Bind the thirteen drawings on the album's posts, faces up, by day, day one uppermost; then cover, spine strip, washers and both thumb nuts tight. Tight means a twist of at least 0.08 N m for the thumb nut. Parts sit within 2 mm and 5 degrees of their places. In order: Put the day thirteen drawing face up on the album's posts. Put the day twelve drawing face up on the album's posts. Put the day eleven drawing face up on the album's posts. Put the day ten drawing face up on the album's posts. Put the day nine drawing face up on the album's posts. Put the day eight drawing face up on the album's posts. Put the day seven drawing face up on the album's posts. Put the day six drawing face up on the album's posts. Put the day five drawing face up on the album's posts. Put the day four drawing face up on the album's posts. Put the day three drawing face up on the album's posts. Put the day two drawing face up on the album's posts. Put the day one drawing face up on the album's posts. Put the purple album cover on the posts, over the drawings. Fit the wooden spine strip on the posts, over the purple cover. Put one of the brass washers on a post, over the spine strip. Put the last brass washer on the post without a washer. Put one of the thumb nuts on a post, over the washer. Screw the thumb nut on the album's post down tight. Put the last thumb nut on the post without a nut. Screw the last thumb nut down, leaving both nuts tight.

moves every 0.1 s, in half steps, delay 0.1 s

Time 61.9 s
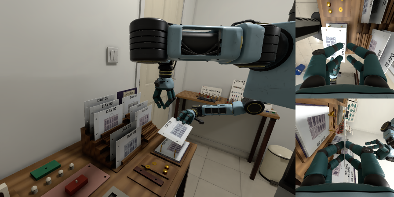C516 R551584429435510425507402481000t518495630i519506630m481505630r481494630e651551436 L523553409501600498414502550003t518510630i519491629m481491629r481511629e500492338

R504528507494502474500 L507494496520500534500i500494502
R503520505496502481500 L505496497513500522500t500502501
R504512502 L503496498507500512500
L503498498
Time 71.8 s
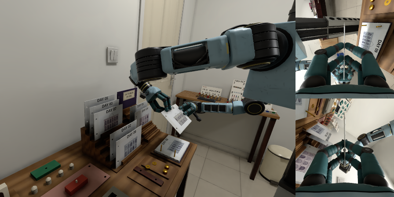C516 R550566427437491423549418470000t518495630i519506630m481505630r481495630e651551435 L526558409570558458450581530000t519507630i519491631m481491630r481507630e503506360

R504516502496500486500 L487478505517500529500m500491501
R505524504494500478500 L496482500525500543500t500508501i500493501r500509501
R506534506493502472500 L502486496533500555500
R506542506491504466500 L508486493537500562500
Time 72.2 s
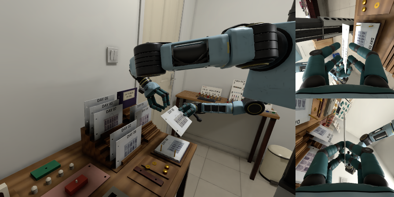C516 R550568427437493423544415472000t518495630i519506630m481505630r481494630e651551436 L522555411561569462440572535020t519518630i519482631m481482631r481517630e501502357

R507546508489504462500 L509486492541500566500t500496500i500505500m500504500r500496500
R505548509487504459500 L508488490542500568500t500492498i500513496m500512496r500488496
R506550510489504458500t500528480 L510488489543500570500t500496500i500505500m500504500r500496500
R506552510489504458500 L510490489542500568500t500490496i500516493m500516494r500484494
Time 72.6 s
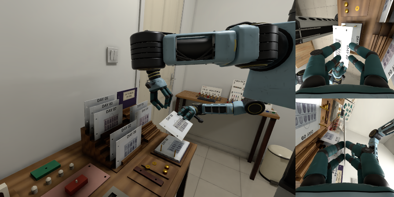C516 R551576428435501424526407476000t518495630i519506630m481505630r481494630e652551437 L523554410533592479421539547015t519515631i519485631m481485631r481515630e500496345

R507550512489504458500 L511490491541500566500t500501501i500498501m500498501r500503501
R506546510489504462500 L509492492536500558500i500496502m500496502r500503502
R505540509491502466500 L509492495531500549500i500492503m500493503
R505530504492502475500 L507494496520500534500
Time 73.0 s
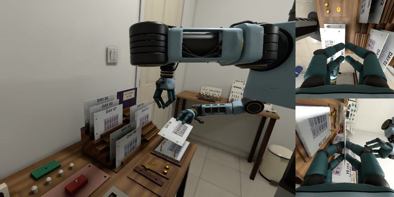C516 R551584430435511425504402482000t518495630i519506630m481505630r481495630e651550438 L523553409497600500414498551005t519512630i519491629m481490629r481510629e500494336

R504520502496502481500 L506496499513500522500
R505510501
L504498500
hold
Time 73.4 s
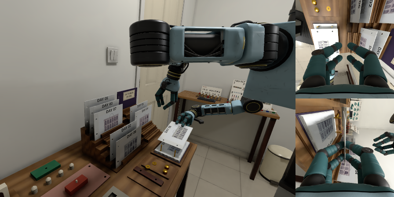C516 R551588431436517425492401485000t518495630i519506630m481505630r481495630e650550439 L523553409482598509416480550012t519514631i519486631m481486631r481514631e500494334

R502500499 L503498498
hold
hold
R500500496 L489498497501500502500
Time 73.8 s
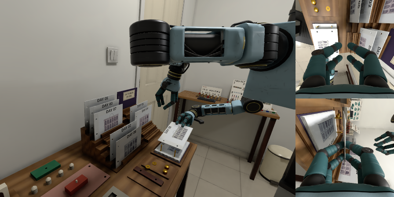C516 R551589431436517425491402485000t518495630i519506630m481505630r481495630e650550439 L523553409481598510416479550012t519514631i519486631m481486631r481514631e500494334

R498500489 L474498495
R493502483 L445498489503500505500
R487504478 L416500480504500507500
R487506478 L382500472506500510500
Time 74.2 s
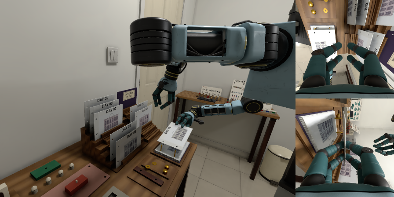C516 R551589429436517425491402485000t518495630i519506630m481505630r481495630e650550439 L518553408480597511416477549012t519514631i519486631m481486631r481514631e501493332

R490508483500498500500 L356500469507500512500
R496510489t500527481i500460462m500460462 L339498467507500512500
R500514496 L332496467508500514500
R500514500 L330496463506500515500
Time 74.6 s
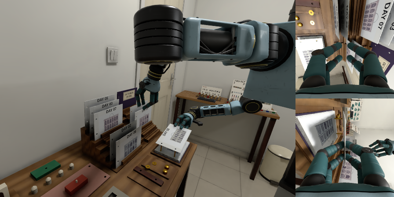C516 R549590427436517425492402485000t518495630i519505630m481505630r481494630e647550437 L496553404475596514417472549012t519514631i519486631m481486631r481514631e504491321

R498514501 L333496461506500515500
R503512498 L344496464506500515500
R509512495 L362496467508500514500
R510516497 L393498472
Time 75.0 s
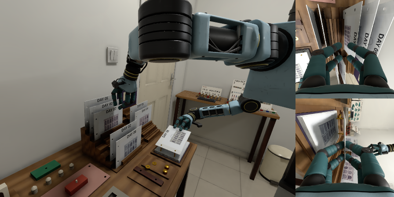C516 R548593427436517425492402485000t518495630i519505630m481505630r481494630e645549437 L470553398470594517419465548012t519514631i519486631m481486631r481514631e506490316

R504518500 L425498479
R501520502 L457498486503498505500
R500516500
R500510500
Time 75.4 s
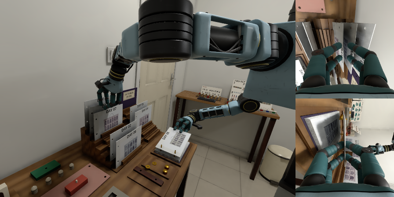C516 R549596427436517425492402485000t518495630i519505630m481505630r481494630e644549437 L458553395467592519420461547012t519514631i519486631m481486631r481514631e507490315

L500498500499500503500
hold
hold
hold
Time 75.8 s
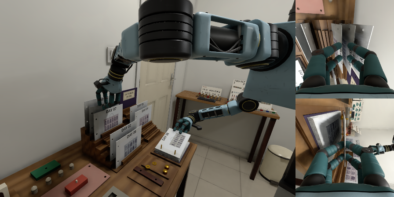C516 R549597427436517425492402485000t518495630i519505630m481505630r481494630e642548437 L457553395465592519421461547012t519514631i519486631m481486631r481514631e507490315

R504500500502500496500t500521487i500467474m500467474r500533475 L504504500
R503502498508502490500t500508496i500487493m500487493r500513493 L504510500
R502506496516502484500t500499500i500501500m500501500r500499500 L504524500
R501508495522502478500t500497500i500503500m500503500r500497500e531504514 L505534501
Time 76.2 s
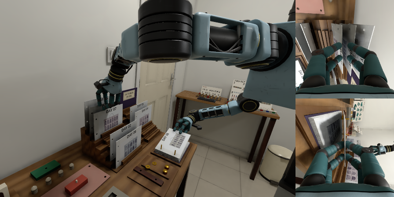C516 R549597427437521426489402482000t518494630i519506631m481506631r481494631e643548437 L457554395465592519421461547012t519514631i519486631m481486631r481514631e507490315

R499510494526502473500t500495500i500505500m500505500r500495500 L504538500
R498510492528502472500t500494500i500506500m500506500r500494500 L504536500
R498512492524502474500t500494501i500506500m500506500r500494500 L502524499
R500512496519500482500i500504500m500504500r500496500 L503516498t500495500i500504500m500505500r500495500
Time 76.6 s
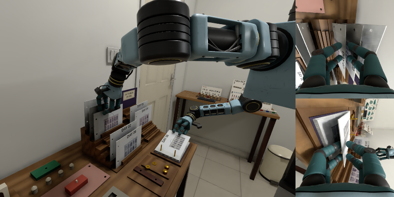C516 R548600426440539430475408470008t518488630i519512631m481512631r481488631e648549439 L457560395465592519421461547012t519514631i519486631m481486631r481514631e506491316

R506510506512500488500
R514506520 Lt500495500i500504500m500505500r500494500
R520502530 L502498499498500497500t500495500i500504500m500505500r500494500
R526498536 L502492499495500491500t500495500i500504500m500505500r500495500
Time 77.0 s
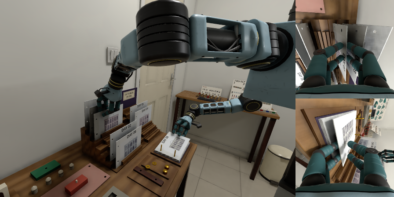C516 R549601427443548433469412464014t518485631i519514631m481514631r481486631e649549441 L457561395465592519421461547004t519509631i519489631m481491631r481509631e506491317

R524490532501498506500t500501500m500499500 L497482499488500479500t500499500i500504500m500500499r500499500
R521482527501498513500t500504499i500494498m500494498r500506498 L496470500482500469500t500494497i500508496m500510495r500490495e480500544
R517468518498496524500t500508497i500489496m500489496r500511496 L497452502477500460500t500482490i500526485m500528483r500472483e476498561
R513456511497494534500t501500500i500500501m500501500r500500501 L500434504475500457500t500472481i500538469m500541468r500460467
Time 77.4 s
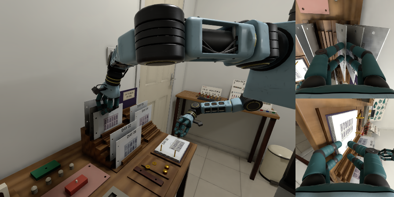C516 R552600432442546433472411463009t518487631i519512630m481512630r481488630e652548443 L457559395476596513417473549000t519507631i519492631m481492631r481506631e505491320

R514442508496492544500t500498501 L504412507479500464500t500470478i500541464m500543462r500458461
R516430507497490553500t500490501i500512502m500512502r500489502 L507394508485500474500
R516424507497490558500t500492501r500491501 L505388504t500472480
R516422507496490560500i500507500r500493500 L504392500496500493500
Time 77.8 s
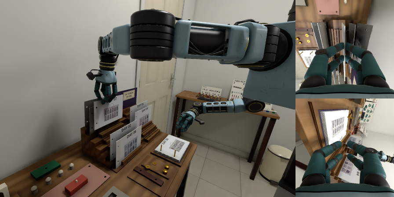C516 R554591434436531430495407464015t518484631i519515631m481515631r481485631e655549442 L457546396494600502414494551000t519504630i519493630m481494630r481505631e501490329

R514422508496490560500 L508408498497500495500
R512422509496488560500 L516428500496500493500
R511426510496490556500 L535458505491500489500
R512432512495490551500 L558488512487500482500
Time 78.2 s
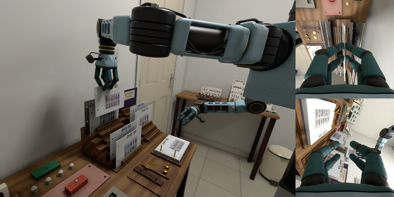C516 R555579435434509426525409466024t519480631i519520631m481520631r481480631e656550440 L458533395498600501414498551000t519504630i519494630m481494630r481505631e501488331

R512444509497492541500 L586518516481500472500
R510456506496494533500 L609540519478500462500
R508472502498496520500 L631556521473500453500
L643566522471500450500e493520548
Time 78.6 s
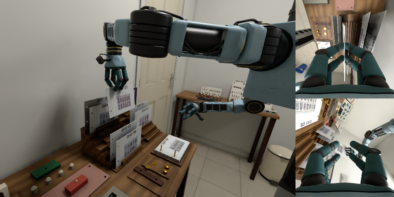C516 R557570436436494423546417469024t519480631i519520631m481520631r481480631e654550440 L471535398512599491415515550000t519504630i519493630m481494630r481505631e500488334

L651570520469500447500e495524551
R502498499499500503500 L654566521469500447500
R502498499 L653562523467500445500
L649558528467500445500
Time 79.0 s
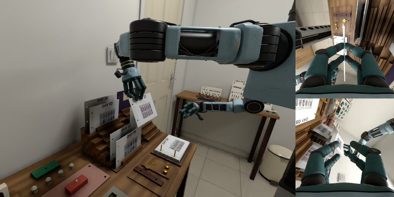C516 R557569436437491423548418470024t519480631i519520631m481520631r481480631e653550440 L494545401538589476423545545000t519504630i519493630m481494630r481505631e499491341

L644558531469500447500
L635558532471500450500
L618552528476498456500
L597542519481498465500
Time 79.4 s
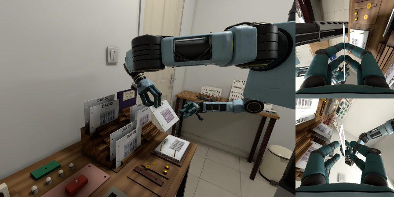C516 R557569436437491423549418470024t519480631i519520631m481520631r481480631e653550440 L515554406560571462439571536000t519504630i519493630m481494630r481505631e500498352

L572530511488498475500
L548520507491498484500
hold
L514506501498500497500
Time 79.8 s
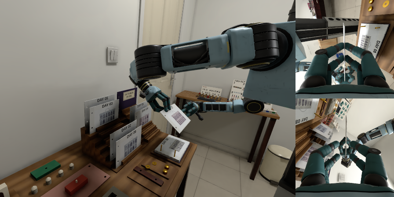C516 R557569436437491423549418470024t519480631i519520631m481520631r481480631e653550440 L526559408569559458449581530000t519504630i519493630m481494630r481505631e502504358

hold
hold
hold
R499496494
R494494485 L502498499
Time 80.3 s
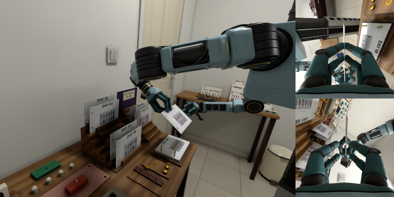C516 R557569436437491423549418470024t519480631i519520631m481520631r481480631e653550440 L527559408570558457450582530000t519504630i519493630m481494630r481505631e502505359

R484492472499500498500
R476490459496498498500
R471488455e484502489
R471490455496500498500e485500490
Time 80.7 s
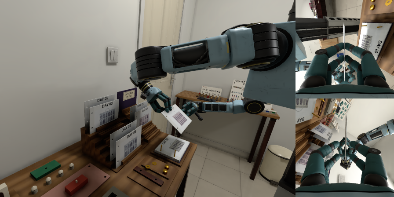C516 R554567432437491423548417471024t519480631i519520631m481520631r481480631e652551438 L527559408570558457450582530000t519504630i519493630m481494630r481505631e502505359

R478492467e487500494
R487494478t500506500i500495500m500496500r500505500e490500494
hold
R500498496500500500500t500506500i500495500m500496500 Lt500473481i500540463m500541463r500458460
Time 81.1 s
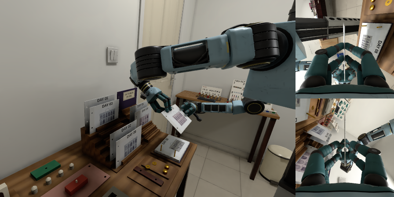C516 R550566427437491423547417472020t519483631i519518631m481519631r481482631e651551436 L527559408570558457450582530000t519504630i519493630m481494630r481505631e502505359

Rt500506500i500495500m500496500r500505500
Rt500506500i500495500m500496500r500505500
Rt500506500i500495500m500496500r500505500
Rt500506500i500495500m500496500r500505500
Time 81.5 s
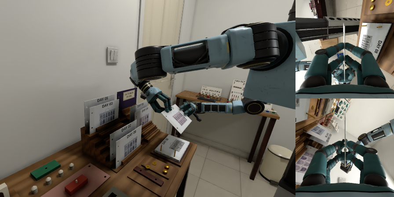C516 R550566427437491423547416472007t519490631i519513631m481514631r481487631e651551436 L527559408570558457450582530000t519505630i519494630m481494630r481505631e502505359

Rt500505500i500495500m500496500r500505500
Ri500495500m500496500r500505500
Rt500501499i500500499m500496500r500505500
Ri500500499m500496500 L503498501t500479487i500533475m500534475r500465473
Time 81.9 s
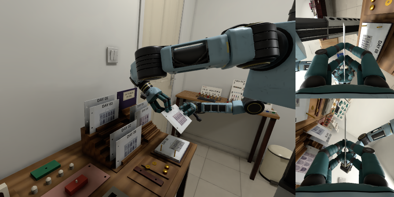C516 R550566427437491423547416472000t519494632i519509632m481510631r481493631e651551436 L527559408570558457450582530000t519505630i519494630m481494630r481505631e502505359

Rt500503499i500497499m500499500r500501500 L498492504t500492496i500513493m500513493r500486493
Rt500515493i500478490m500482491r500518490 L489486509t500501500i500499500m500499500r500501500
R503500498t500525484i500463475m500466476r500534475 L482478513502500503500t500503500i500497500m500497500r500503500
R504504500499500498500t500532476i500456461m500458462r500542461 L476474514504500507500t500505500i500495500m500496500r500505500
R505510501498500492500m500459464r500540463 L478474510510500517500t500512500i500488500m500489500r500513499
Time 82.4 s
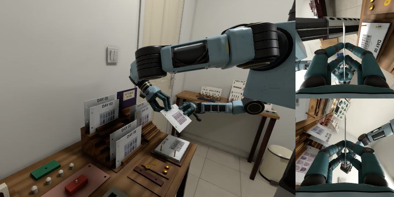C516 R550566427437490423547416472000t519496631i519508631m481507631r481495630e650551436 L526558409569558457450581530000t518507630i519491630m481491631r481507631e503505360

R506516503497500488500t500530478 L485478506516500528500t500512500r500513499
R505526504495502480500 L496484500525500543500t500508501i500493501m500492500r500509500
R505536504493502472500 L502486496531500553500m500497500r500503500
R506542506491502466500 L507488491538500564500
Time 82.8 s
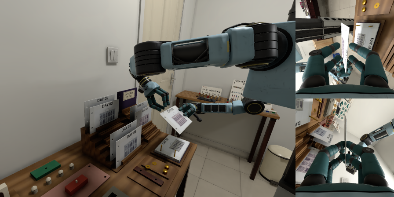C516 R550569427437493423543414473000t519496630i519507631m481507630r481496630e651551436 L522555411562569462441572535022t518519630i519481631m481482631r481519631e501501357

R506546506489502462500 L508488490541500566500t500496500i500505500m500505500r500495500
R507548508490504459500 L510490489543500570500t500495500
R507550508490504459500 L510490489543500570500i500505500
R507552508490504459500 L513490490542500568500t500493498i500511496m500511496r500489496
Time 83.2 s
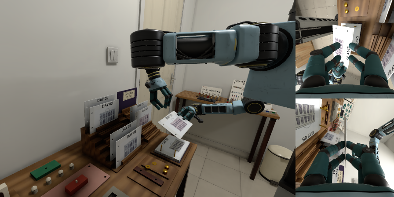C516 R550576428435501424525406477000t519496630i519507631m481507630r481496630e651550437 L522554410533592479421539547017t518516631i519483631m481484631r481517631e500495345

R507550508490504459500 L511490491541500566500t500499500i500501500m500501500r500499500
R505546509492504463500 L510492494536500558500
R504538507492504467500 L509494495530500547500
R504528507495502475500 L508494498522500533500r500502501
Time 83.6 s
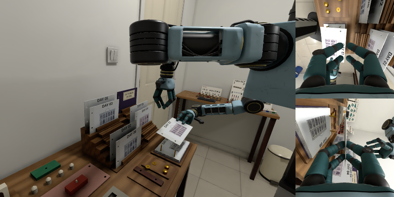C516 R551584429435511425504402482000t519496630i519507631m481507630r481496630e651550439 L523553409497600500414498551009t518513630i519488630m481489630r481512630e500493336

R505520504497502483500 L507496496513500522500
hold
hold
R503500501499500498500 L503498498501500502500
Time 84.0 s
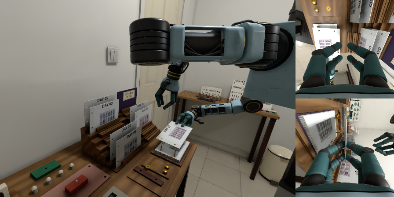C516 R551589430436517425492401485000t519496630i519507631m481507630r481496630e650549440 L523553409482598509416480550011t518514631i519486631m481487631r481514631e500493334

hold
R502498499
hold
hold
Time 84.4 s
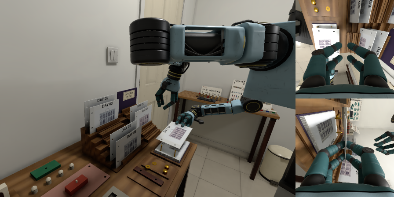C516 R551589430436517425491401485000t519496630i519507631m481507630r481496630e650549440 L523553409481598510416479550011t518514631i519486631m481487631r481514631e500493334

hold
R502500496 L496504493501500502500
R500504493500498500500 L486508485
R498508485500494500500 L468518473503500505500
R495510480500492500500 L448526459504500507500
R493510481501492502500 L428538445506500510500
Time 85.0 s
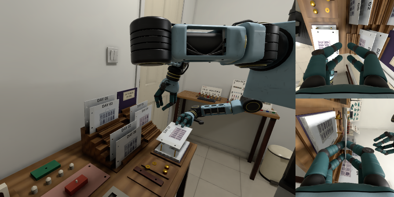C516 R551589430437517425491401485000t519496630i519507631m481507630r481496630e649549440 L521554407480598510416478550011t518514631i519486631m481487631r481514631e501493331

R495510484501494502500 L415546434506500510500
R498512489 L409550424507500512500
R500516493500498500500t500529479m500459463 L406550419506500515500
R497516499 L406548419506500515500
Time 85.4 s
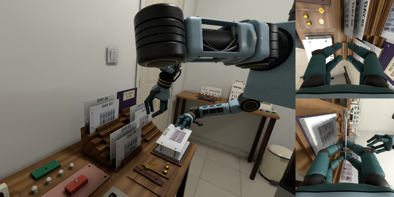C516 R550591427439517422493401485000t519496630i519507631m481507630r481496630e645548439 L508561398476596514417472549012t518514631i519486631m481487631r481514631e506491317

R497514502e478492499 L407548420506500515500e546484429
R502512499e486494504 L415546427507500512500
R510512497e499500503 L426542434506500510500
R510516497 L444532449505500509500
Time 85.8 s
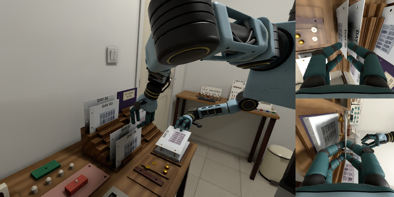C516 R549594427440517422493401485000t519496630i519507631m481507630r481496630e642547439 L493569386469594517419465548012t518514631i519486631m481487631r481514631e513488306

R504518500 L461522465
R501520502 L476512479
R498518501
L497500495
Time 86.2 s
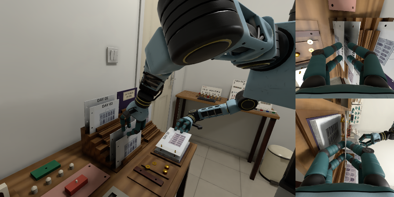C516 R550597427439516422493401485000t519496630i519507631m481507630r481496630e641547439 L486573379466592519421461547012t518514631i519486631m481487631r481514631e516487302

R500506500
L504498500501500502500
L504498500
hold
